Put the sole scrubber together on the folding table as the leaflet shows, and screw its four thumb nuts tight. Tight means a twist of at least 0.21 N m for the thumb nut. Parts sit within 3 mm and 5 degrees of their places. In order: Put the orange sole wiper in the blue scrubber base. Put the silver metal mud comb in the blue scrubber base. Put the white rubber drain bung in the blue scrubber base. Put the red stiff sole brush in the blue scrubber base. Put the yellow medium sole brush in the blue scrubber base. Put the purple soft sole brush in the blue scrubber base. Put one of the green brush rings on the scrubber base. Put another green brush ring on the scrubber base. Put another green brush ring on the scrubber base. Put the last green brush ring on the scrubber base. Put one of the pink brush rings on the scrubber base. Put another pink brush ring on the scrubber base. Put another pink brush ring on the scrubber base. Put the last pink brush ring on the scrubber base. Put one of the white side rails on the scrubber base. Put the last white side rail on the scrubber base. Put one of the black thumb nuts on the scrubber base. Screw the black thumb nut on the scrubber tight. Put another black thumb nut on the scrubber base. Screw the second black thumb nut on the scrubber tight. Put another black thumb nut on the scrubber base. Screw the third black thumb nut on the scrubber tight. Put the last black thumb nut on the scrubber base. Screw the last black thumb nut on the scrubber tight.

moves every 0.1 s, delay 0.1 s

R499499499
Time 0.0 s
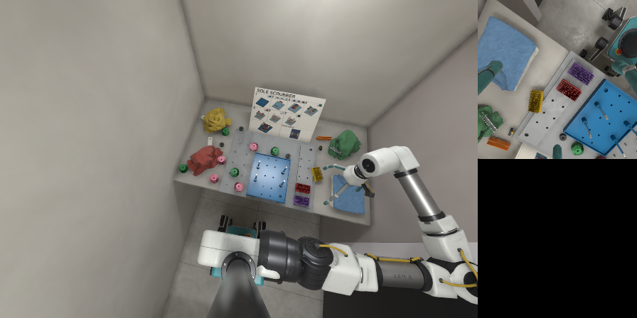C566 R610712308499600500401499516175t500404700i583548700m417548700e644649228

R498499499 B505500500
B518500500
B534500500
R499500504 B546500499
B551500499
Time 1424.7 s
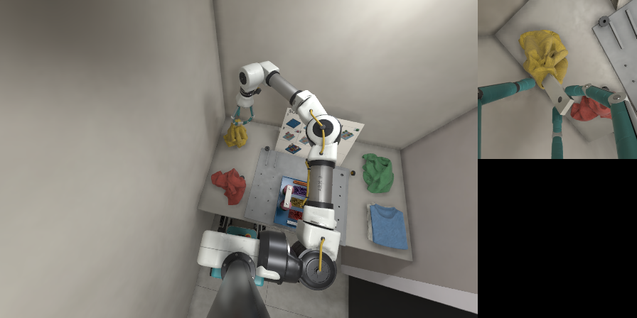C566 R503708397487599496524499403044t500456699i517510701m482510701e567629328

R500506496505478498500
R499506496504478498500
R500506496504477498500
R500506495504477498500
R500510492505477498500e506500499
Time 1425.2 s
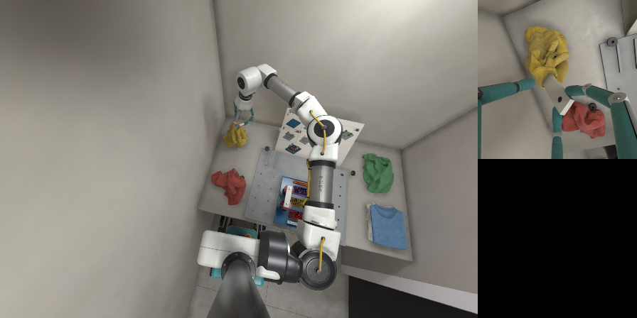C566 R503711396491600499550504414044t500456699i517510701m482510701e567629328

R501516488505478498500
R502524486504481498500
R503530484503483499500
R503533482502484499500
R504532482502484499500
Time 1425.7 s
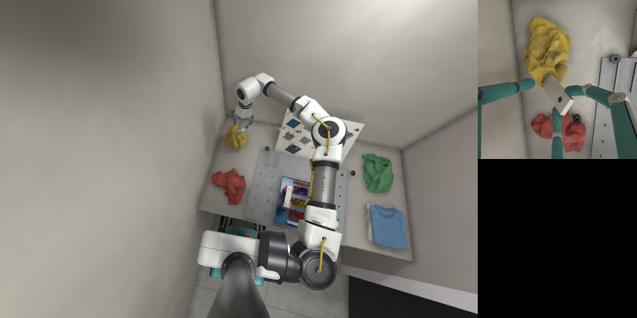C566 R504721391493600502574507433044t500456699i517510701m482510701e572631328

R504531480502485499500
R503532480503485499500
R505531479503487501500
R508530478503489502500
R512529476504492505500
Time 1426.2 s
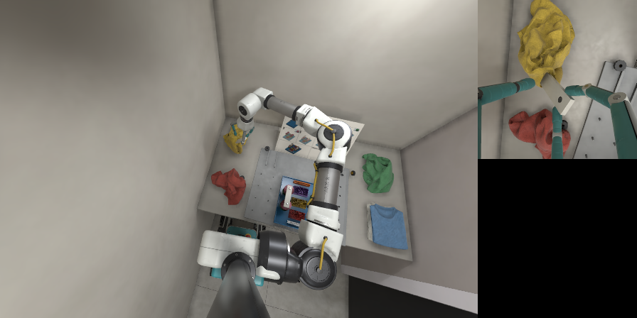C566 R506733385493600504585508448044t500456699i517510701m482510701e577635327

R515527475505495508500
R517525474505497510500e545512483
R518524473505498511500
R518524473505498511500
R518524473506499512500
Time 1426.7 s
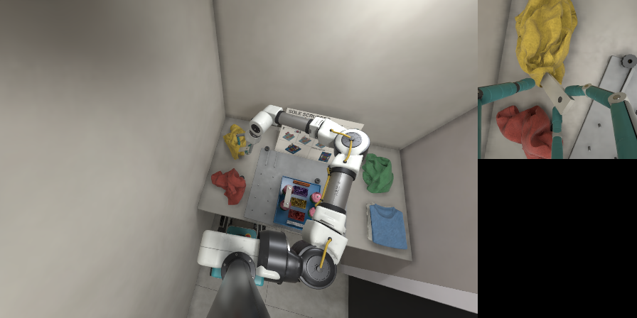C566 R512745375480597511586523455044t500456699i517510701m482510701e596641320

R518524474506499512500
R519524474505499512500
R519523474505499511500
R520523474505499511500
R521521474505499510500
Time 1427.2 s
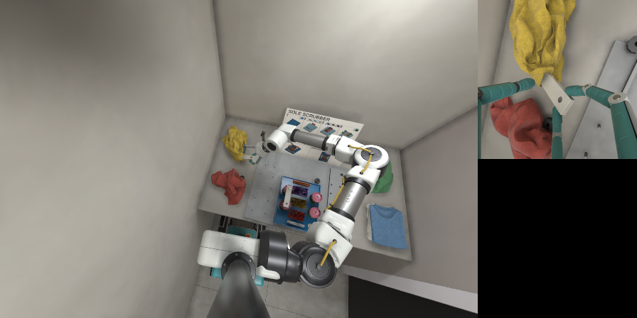C566 R518755365464592518582540459044t500456699i517510701m482510701e613650309

R523520474505499510500
R523519474505499510500
R522518475505499510500
R515512482
R508506490
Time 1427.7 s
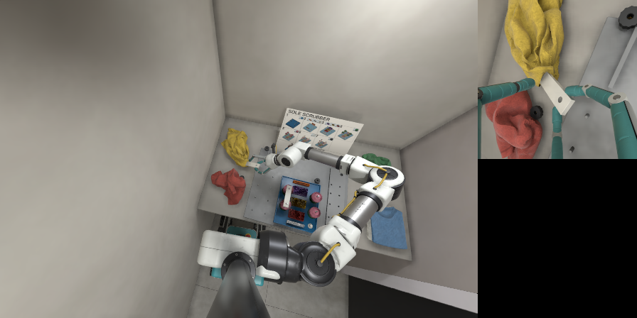C566 R526763357452585524576553463044t500456699i517510701m482510701e626659294

hold
hold
hold
hold
hold
R505503493501500502500
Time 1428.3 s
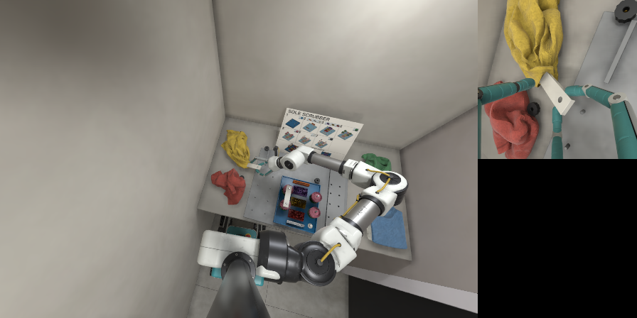C566 R527763356451584524576554463044t500456699i517510701m482510701e627660293

R511507488502500505500
R515510484503500506500
R515509484503499506500
R511508487503499505500
R508506490
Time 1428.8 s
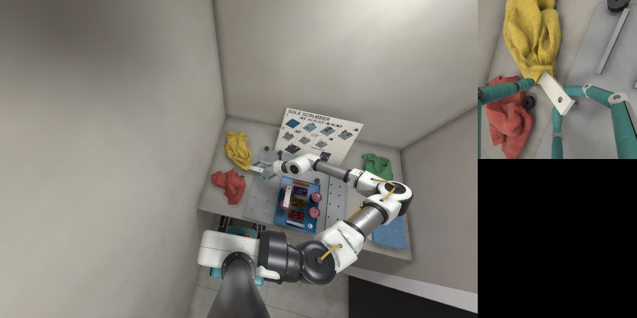C566 R532766351446580526572560466044t500456699i517510701m482510701e632665283

hold
hold
hold
hold
R499500499
R498502499
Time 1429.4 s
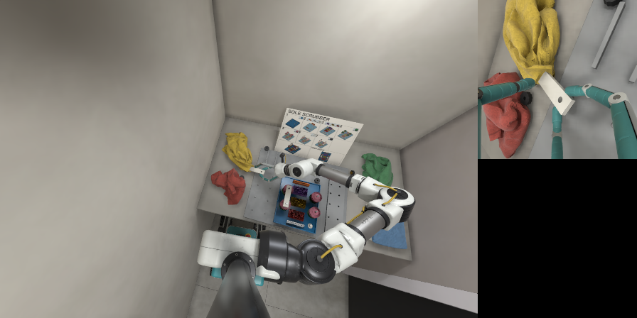C566 R533767350444579527571562466044t500456699i517510701m482510701e633667280

R497504499
R497505499
R497507499
R498508499
R498509499
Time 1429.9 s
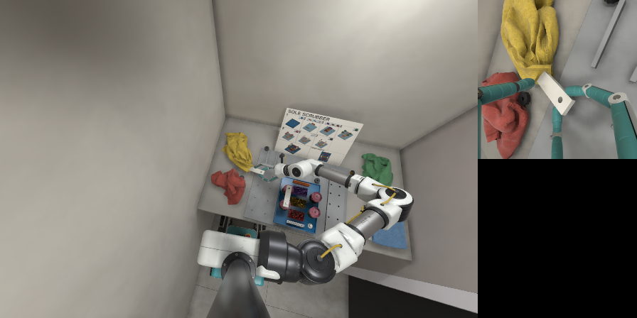C566 R532769350444579527571562466044t500456699i517510701m482510701e633668281

R498509499
R498508499
R498507500
R499505500
R499504499
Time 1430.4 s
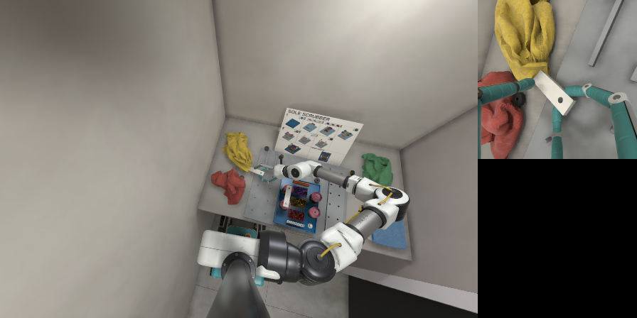C566 R532773350444579527571562466044t500456699i517510701m482510701e632670281

R498503499
R498502499
hold
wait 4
Rt500511500i512507500m488507500
Ri511506500
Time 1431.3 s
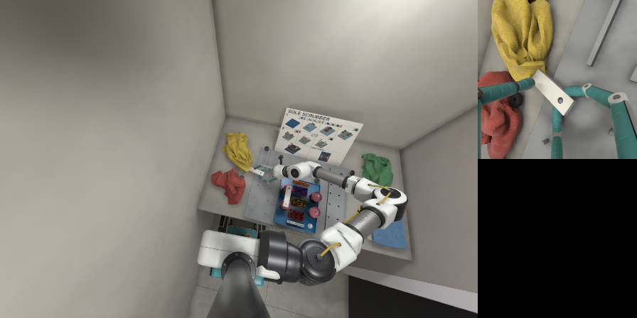C566 R532774351444579527571562466043t500456699i516510701m481510701e632671282

Ri511506500m488507500
Ri514509501m485509501
Ri514511501m485512501
Ri516514502m485514502
hold
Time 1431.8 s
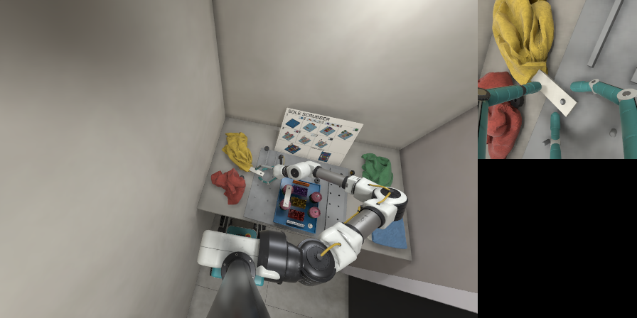C566 R532774351444578527571562467054t500466699i528514700m469514700e632671282

hold
hold
R499500497
R499495497
R499489498
R497483499499501499500
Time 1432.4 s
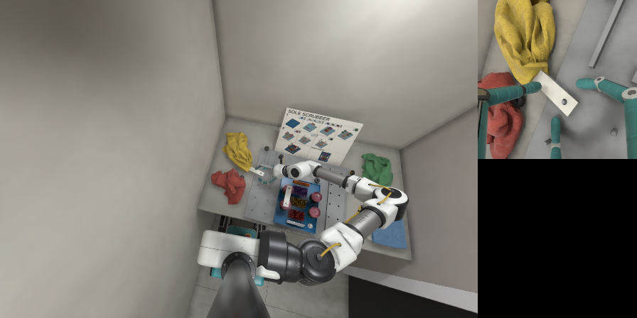C566 R532772351444579527571562466068t500466699i538521701m461521702e632670282

R491480500497503497500i484491499m501501500e497479512
R484479502495506494500i484489499
R478482502492508492500
R476487503490510490500
R476490503489510488500i499499500
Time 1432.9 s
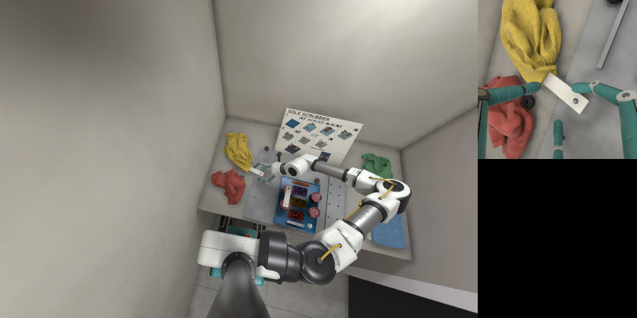C566 R528767351450583525572556458060t500466699i525515701m460525702e627660292

R477491504489511487500e467476544
R477490504490511487500
R476490504490511488500
R476491503490511488500
R476492503490511488500
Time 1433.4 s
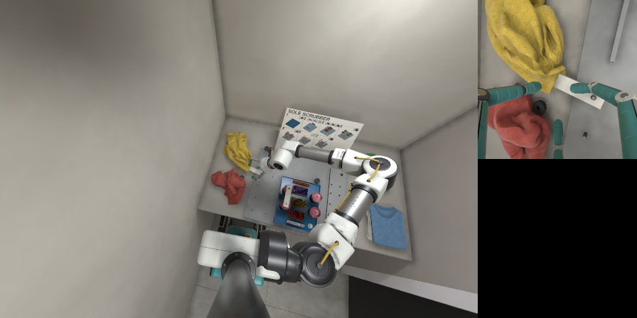C566 R521763352466592519572538442060t500466699i524515701m460524702e616652306

R477493503490511489500
R479493503491509490500
R482494503492508491500
R485495502494506493500
R488496501495505495500
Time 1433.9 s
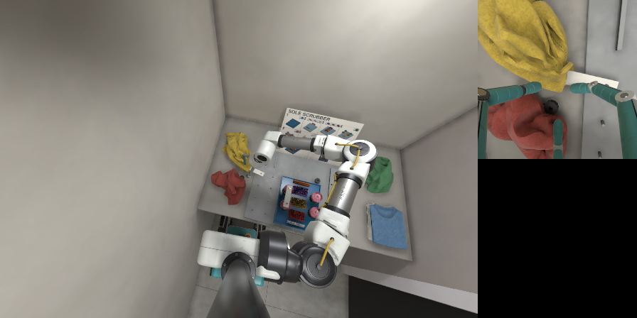C566 R515761353482598510567519428060t500466699i524515701m460524702e601648318

R491497501497504496500
hold
hold
hold
hold
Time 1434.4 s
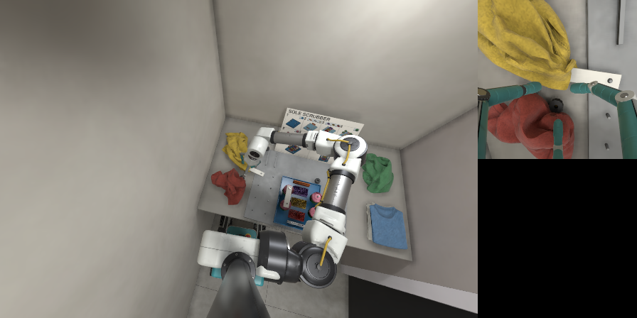C566 R512760353488599506564512424060t500466699i524515701m460524702e595648321

R499499499t500512500i492495498m509493497
Ri494496499m518488498
Rt500509500i496497499
Rm512493500
hold
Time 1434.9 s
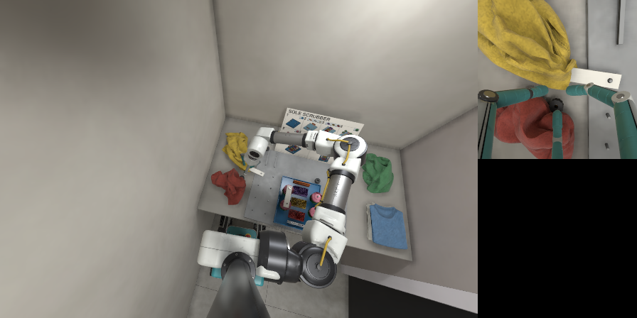C566 R512760353488599506564512424034t500478699i519511700m477513700e595648321

hold
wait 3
R497501500499501499500
R496503500499502498500
R494507501498503497500
R492509502498504496500
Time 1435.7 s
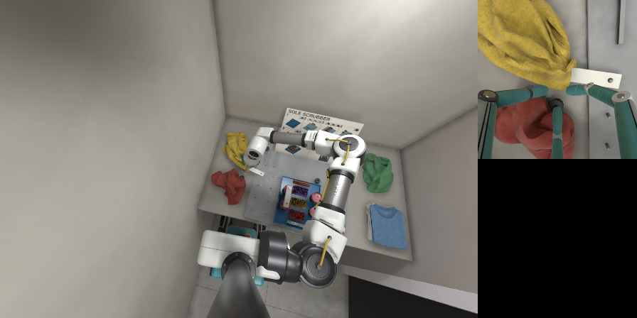C566 R512761353489599505564511424031t500478699i519511700m481511700e594648322

R490512503497505495500
R489513504497505494500
R488514504497505494500
R488514504498505494500e473507510
R490515503498505495500
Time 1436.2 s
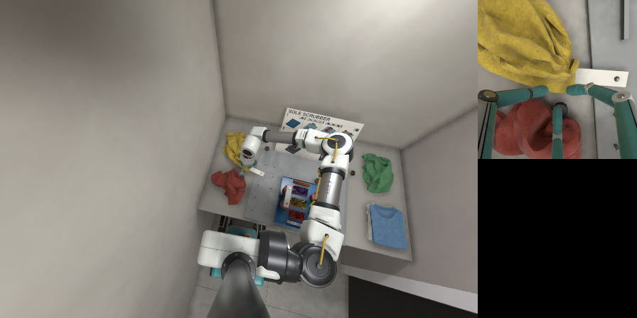C566 R509766354496600501559503419031t500478699i519511700m481511700e583651327

R491515503498504496500
R494516501
R497514501
R499512500
R499510499
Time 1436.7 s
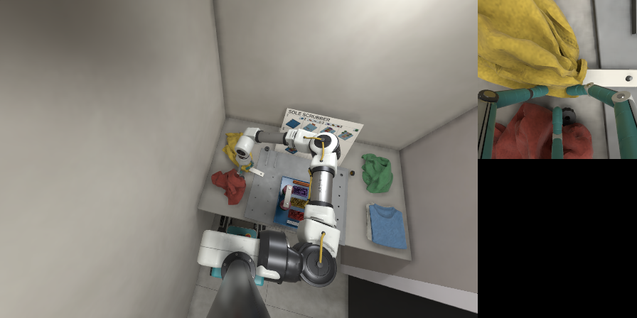C566 R507774355501600499555499417031t500478699i519511699m481511700e578656329

R499508499
R499505500
R499503500
hold
hold
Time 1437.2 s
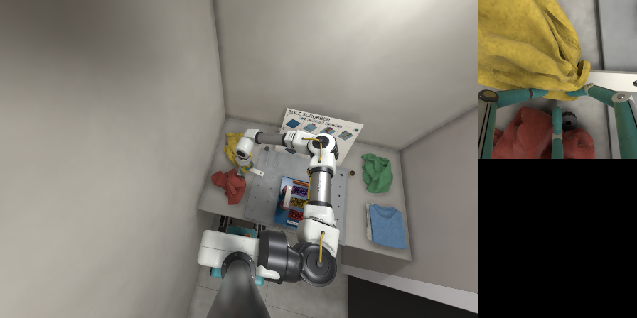C566 R507776356501600499555499417030t500478699i517511699m481511700e577658329

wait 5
Rt500513500i490493501m510494500
Rt500516498i482489495m520488494
Rt500517497i482488494m520488493
Rt500515496i487491494m515491493
hold
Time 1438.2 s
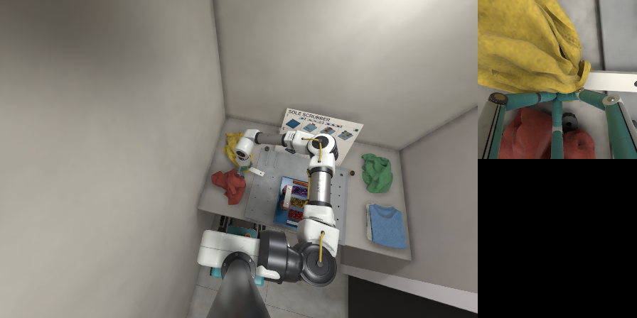C566 R507777356501600499555499417000t500493698i504502696m495502696e577658329

hold
hold
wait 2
R497497499
R495495500
R492493500
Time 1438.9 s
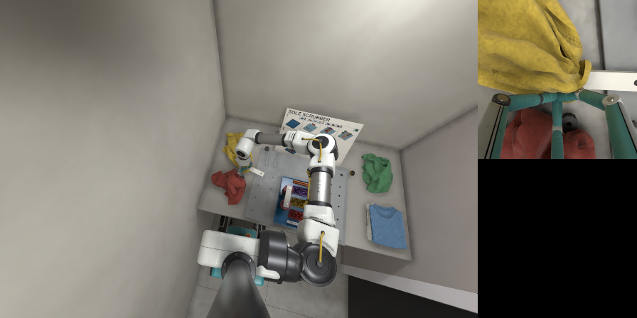C566 R507777356501600499555499417000t500495698i504503696m496502696e577658329

R492492501
R492492501
R493493502
R495495501
hold
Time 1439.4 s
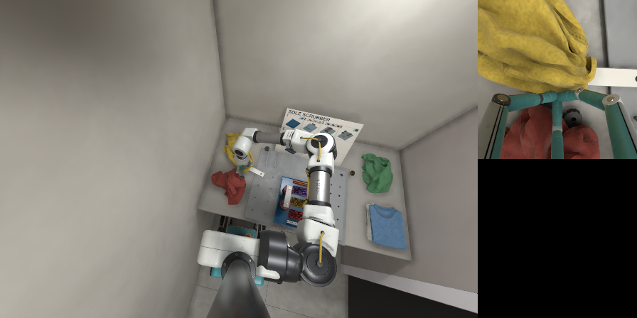C566 R504774356501600499555499417000t500495698i504503696m496502696e576657329

hold
hold
R499499499t500490501i509505503m491505503
hold
Ri509505503m492505503
hold
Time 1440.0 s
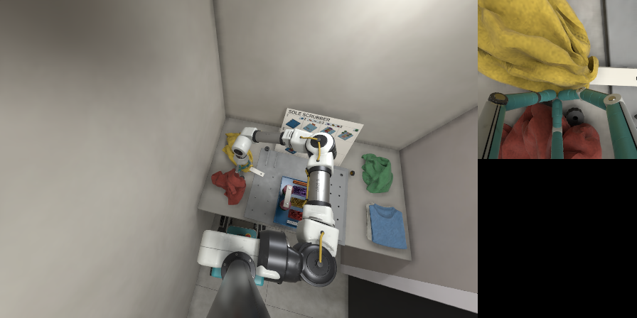C566 R504774356501600499555499417014t500486699i511507699m488506699e575657329

hold
hold
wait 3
R499495500
R498492500
R498486501
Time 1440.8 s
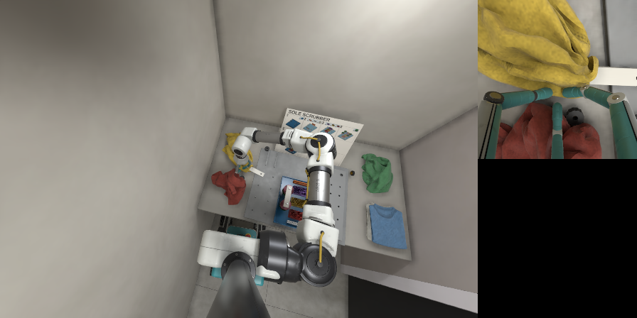C566 R504773356501600499555499417017t500485699i513508699m487508699e576656329

R499484501
R500483505
R501485507
R501488510
R502492510
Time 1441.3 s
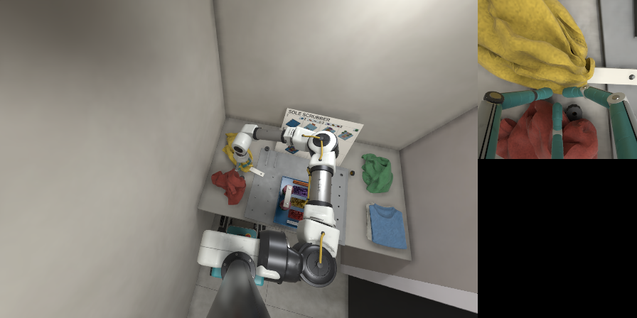C566 R504768358501600499555499417017t500485699i513508699m487508699e576653329

R502495508
R502497506
hold
hold
R499499500
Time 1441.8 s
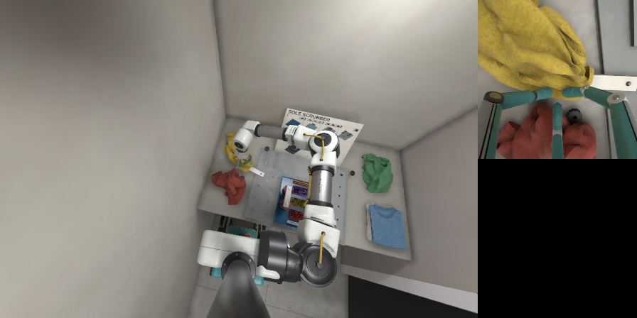C566 R505766361501600499555499417017t500485699i513508699m487508699e577653329

hold
hold
hold
Rt500486500i512507500m488507500
hold
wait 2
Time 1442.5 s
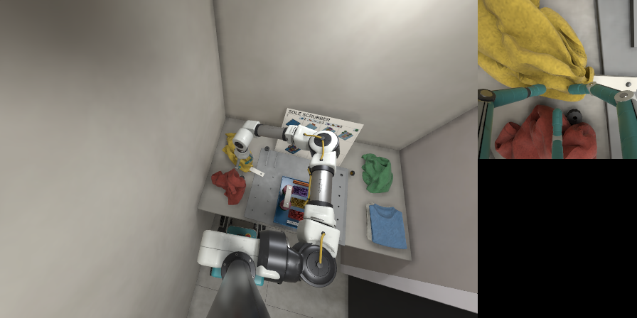C566 R505766362501600499555499417044t500471699i524514699m476514699e577653329

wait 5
R499501499
R499504499
R499507499
R499510499
R499512499
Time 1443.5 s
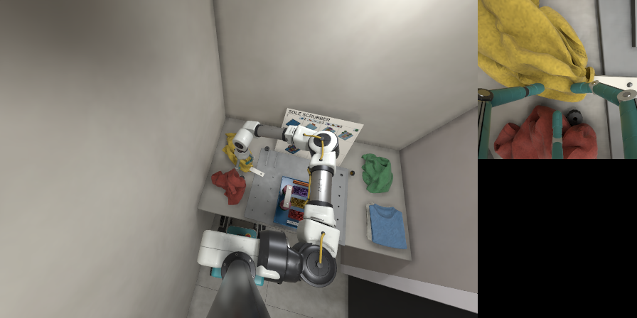C566 R505768361501600499555499417045t500471699i525515699m475514699e576654329

R499513499
R499512499
R499511499
R499510499
R499508500
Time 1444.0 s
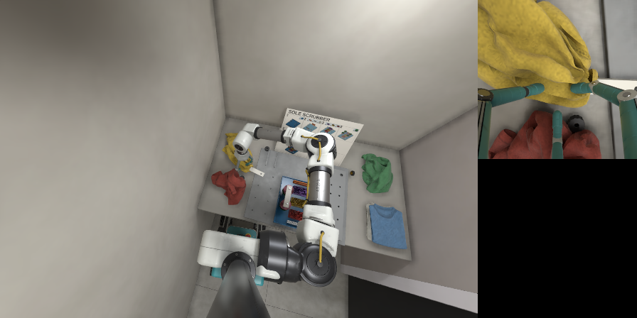C566 R505773361501600499555499417045t500471699i525515699m475514699e575658329

R499506500
R500504500
R500503499
hold
hold
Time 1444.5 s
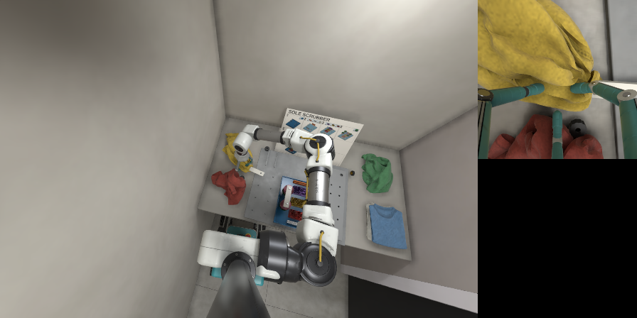C566 R505775362501600499555499417045t500471699i525514699m475514699e575659329

hold
hold
hold
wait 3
R499500500
hold
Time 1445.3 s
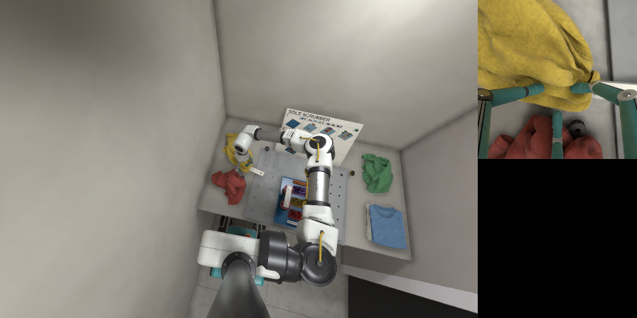C566 R505775362501600499555499417045t500471699i525514699m475514699e575659329

hold
hold
hold
hold
hold
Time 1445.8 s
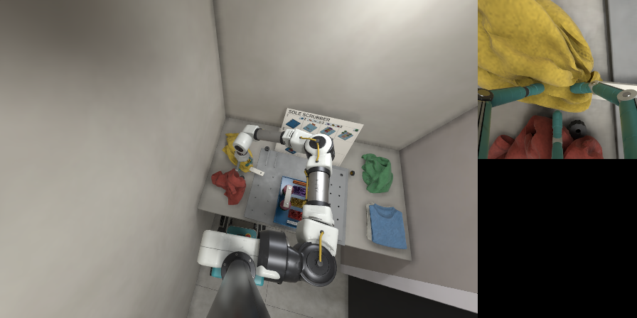C566 R505775362501600499555499417045t500471699i525514699m475514699e575659329

Rm512493501
hold
Rm513493500
Rm509495499
hold
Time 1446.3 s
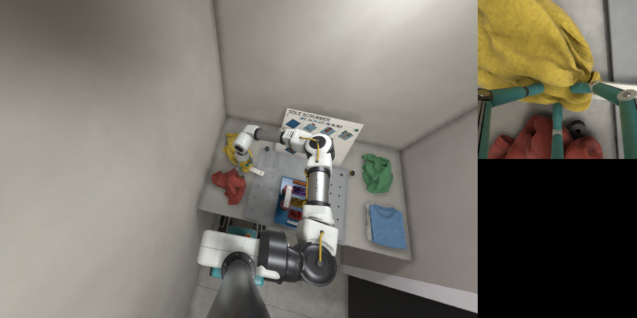C566 R505775362501600499555499417034t500471699i525514699m489507700e575659329

hold
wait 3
Rt500502500i498499500
Rt500514500i483491498m513493493
Rt500515499i482490496
Rt500516499i482490496
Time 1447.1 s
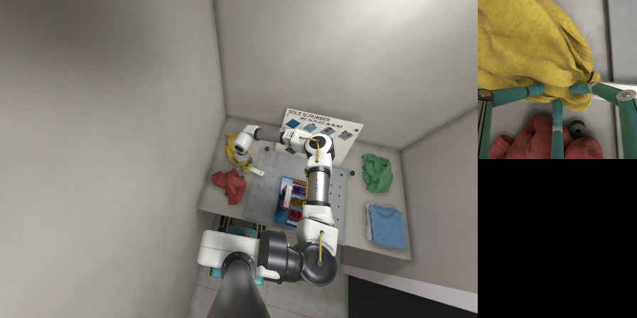C566 R505775362501600499555499417015t500479700i516510698m498501696e575659329

Rt500517497i482490494
Rt500516497
Rt500516496
hold
Rm506496497
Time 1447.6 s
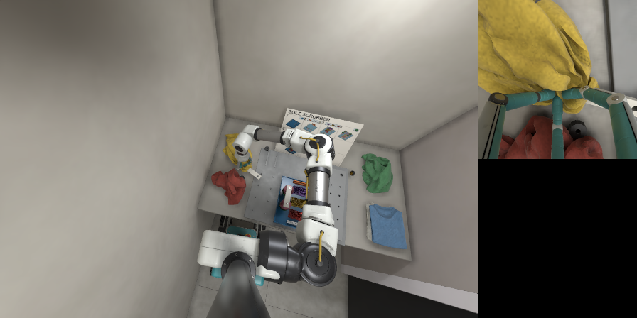C566 R505775362501600499555499417004t500490700i510508698m499502695e575659329

hold
hold
R497498499
R496497500
R494495501
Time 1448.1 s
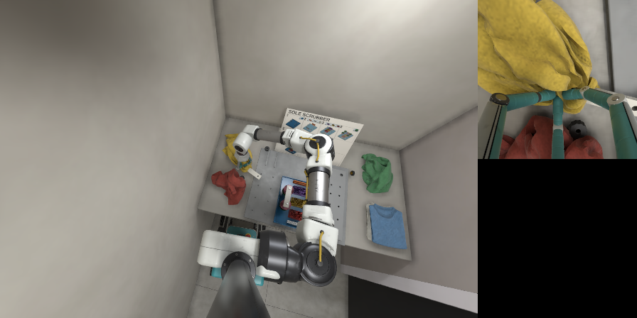C566 R505775362501600499555499417004t500491700i510508698m499502695e575659329

R493495501
hold
R496497500
hold
hold
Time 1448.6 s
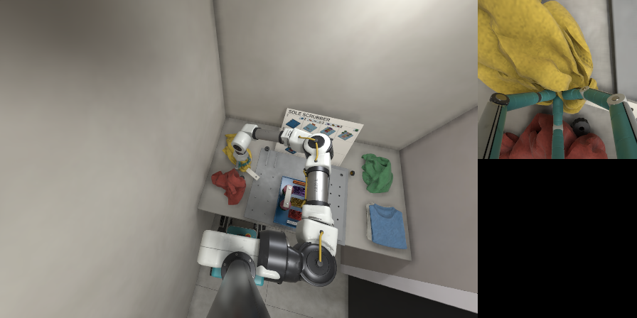C566 R503774362501600499555499417003t500491700i510508698m498502695e574659330

hold
hold
hold
Rt500507497i493493497m501498501
Rt500487500i509503502m482509505
hold
